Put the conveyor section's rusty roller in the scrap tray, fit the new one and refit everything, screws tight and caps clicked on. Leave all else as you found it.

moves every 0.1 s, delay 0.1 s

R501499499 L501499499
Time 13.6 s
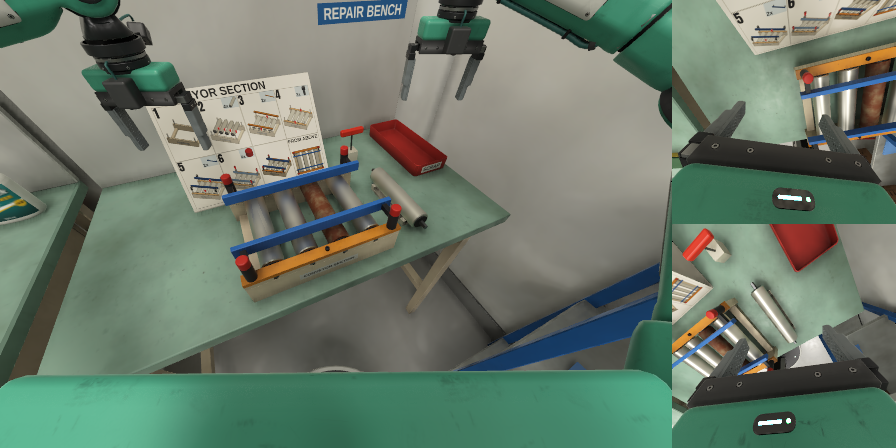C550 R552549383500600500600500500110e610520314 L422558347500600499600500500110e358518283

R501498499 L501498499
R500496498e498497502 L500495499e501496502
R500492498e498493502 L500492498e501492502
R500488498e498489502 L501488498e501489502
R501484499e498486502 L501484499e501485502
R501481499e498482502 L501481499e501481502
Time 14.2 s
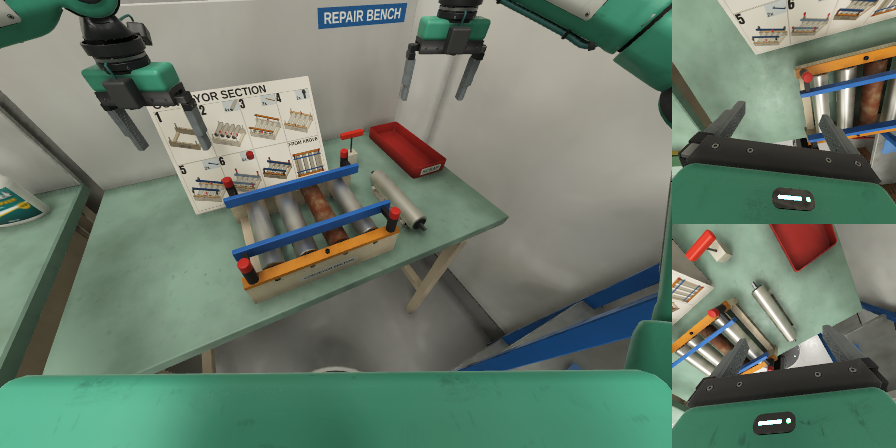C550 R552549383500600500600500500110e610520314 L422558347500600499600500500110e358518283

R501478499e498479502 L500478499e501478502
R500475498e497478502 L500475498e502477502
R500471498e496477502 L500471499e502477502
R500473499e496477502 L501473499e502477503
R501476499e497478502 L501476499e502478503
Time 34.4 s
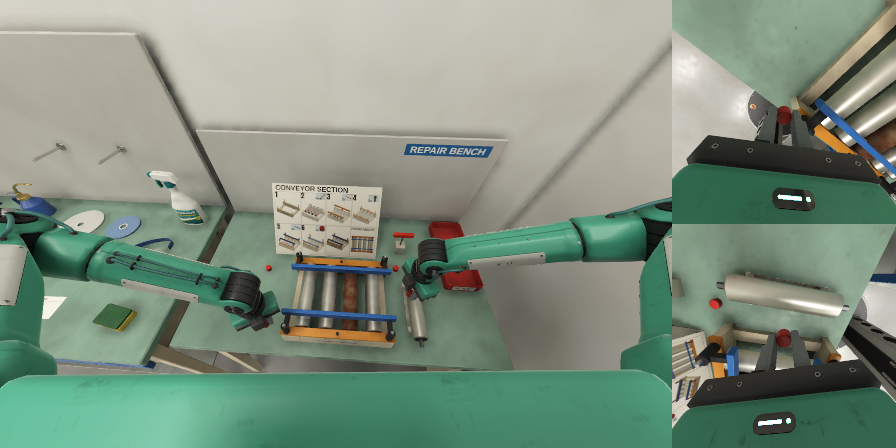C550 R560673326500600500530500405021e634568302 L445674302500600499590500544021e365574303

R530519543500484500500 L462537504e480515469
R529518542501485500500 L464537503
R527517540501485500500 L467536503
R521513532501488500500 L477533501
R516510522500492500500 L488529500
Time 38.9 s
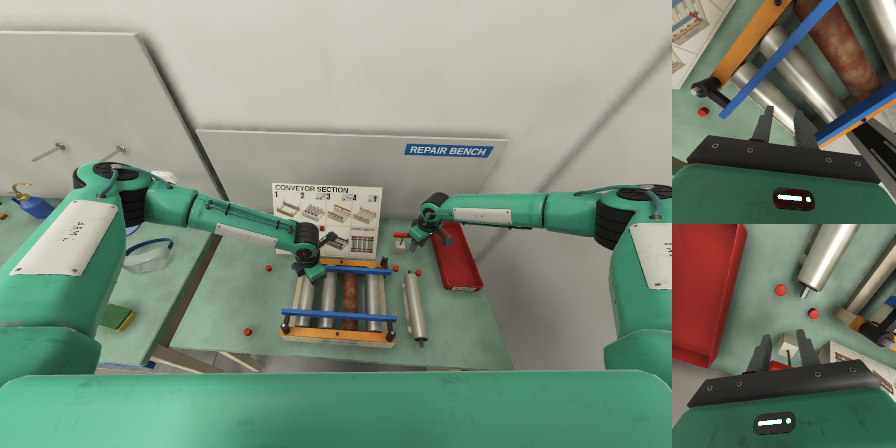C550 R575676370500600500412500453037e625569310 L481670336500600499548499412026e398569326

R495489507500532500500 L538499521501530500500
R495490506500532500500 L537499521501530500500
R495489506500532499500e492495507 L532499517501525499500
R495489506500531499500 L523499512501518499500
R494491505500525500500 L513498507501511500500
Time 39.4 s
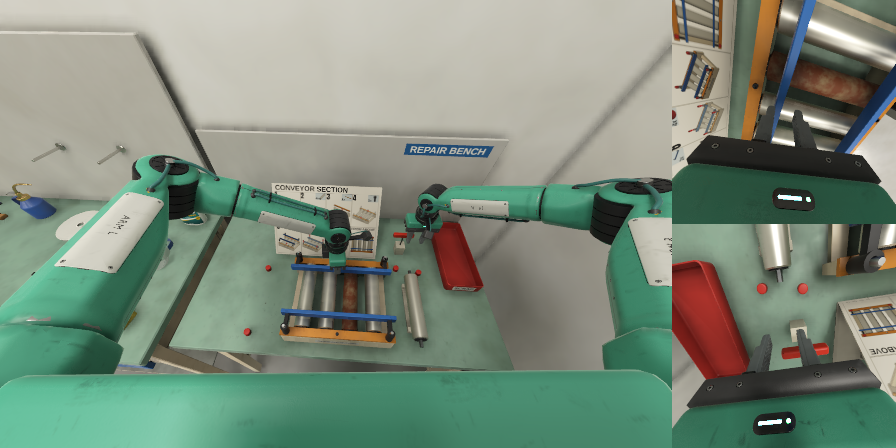C550 R573671374500600500401500510037e623568311 L500670346500600500500500400027e418570332

R496495502500517500500 L504499502501505500500
R497497502500515500500
R497497504500519500500
R496498505500525500500 L499499499
R495499506500529500500
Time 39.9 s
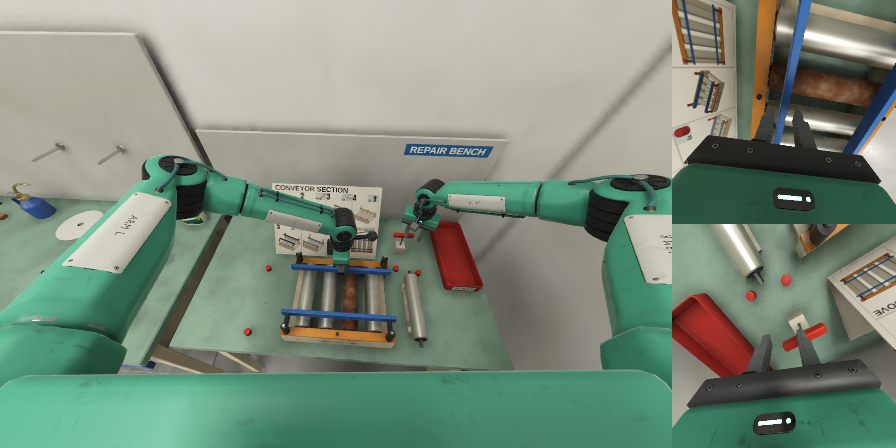C550 R571669377500600500411500546037e621567313 L503670348500600500493500400027e422570332

R495499506500528500497
R496499504500523500500
R496498503500518500500
R497498502500515499500
R497499504500519499500e491500506
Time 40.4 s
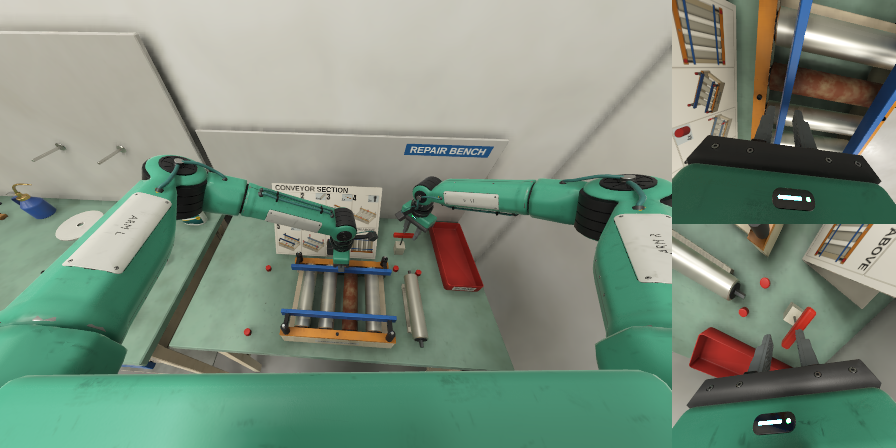C550 R569669380500600500439500579034e619568315 L503670348500600500493500400027e422570332

R496499505500526500500e490500507
R494498506500530500500
R494499506500529500500
R496499505500524500500
R497499502500516500500
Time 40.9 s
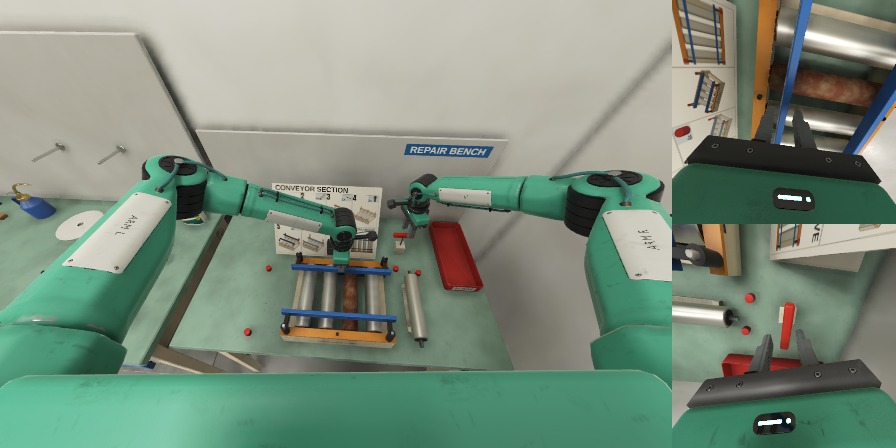C550 R568669383500600500483500598034e616568317 L503670348500600500493500400027e422570332

R498499502501512500500
R498499502501513500500
R497499502500512500500
hold
hold
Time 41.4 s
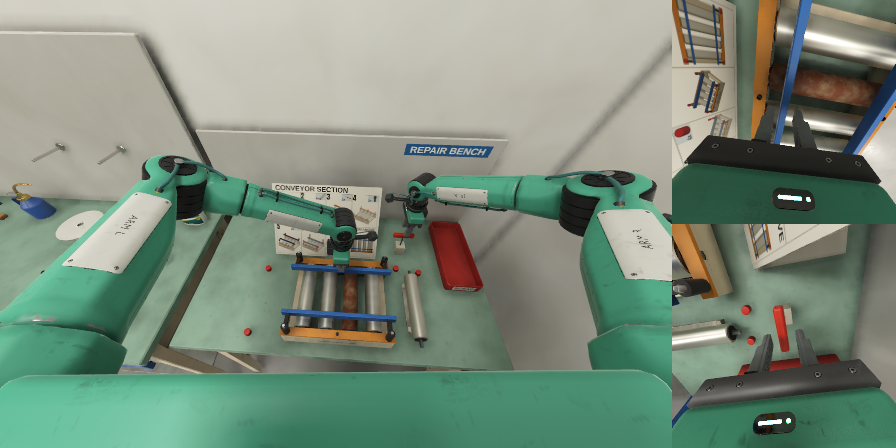C550 R567669385499600500506500600034e614569318 L503670348500600500493500400027e422570332

hold
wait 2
R500505498500501499500 L498506499
R500513497 L498514499
R499523497500501500500 L498518499
R499529498 L499516499
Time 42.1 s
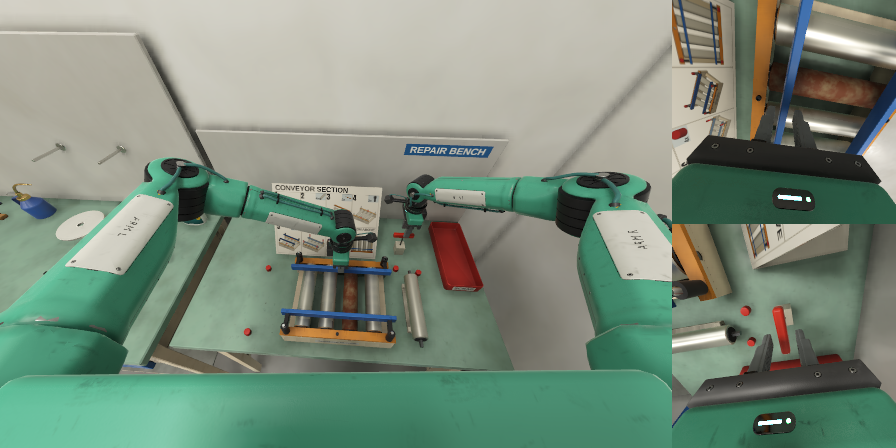C550 R567672385500600500507500600034e613570318 L502672348500600500493500400027e423572332

R499532498 L499509499
R499531499 L499502498500500500473
R499525498 L499499499
R499516499
R500507499
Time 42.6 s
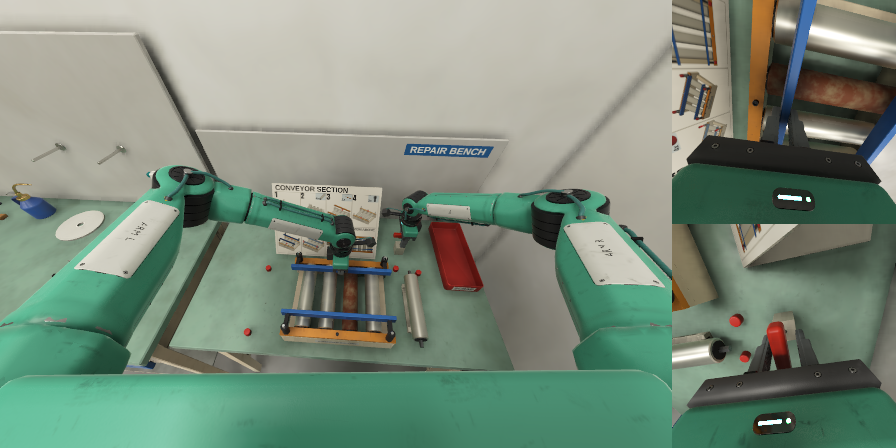C550 R567688384500600500507500600034e608580319 L502677348500600500493500400012e423575331

hold
hold
hold
R499499499500500500466
hold
hold
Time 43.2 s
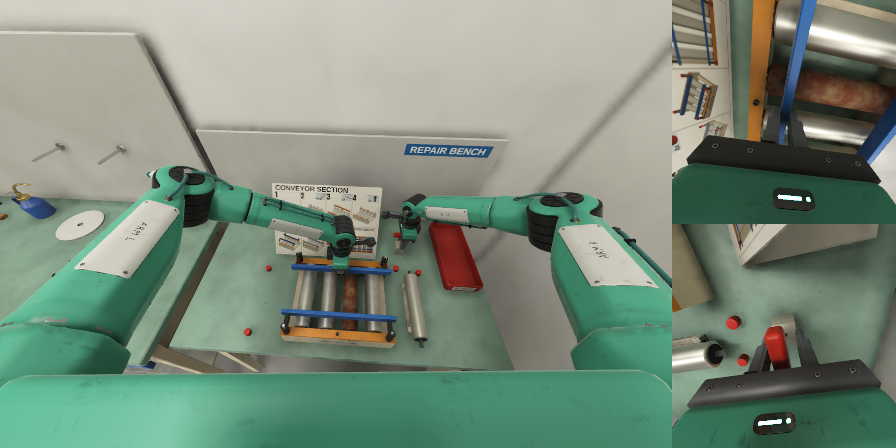C550 R567690385500600500507500600033e607582319 L502677348500600501493501400011e424575331

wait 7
R498498499
hold
hold
L499491499e500493501
L499480499e498487502
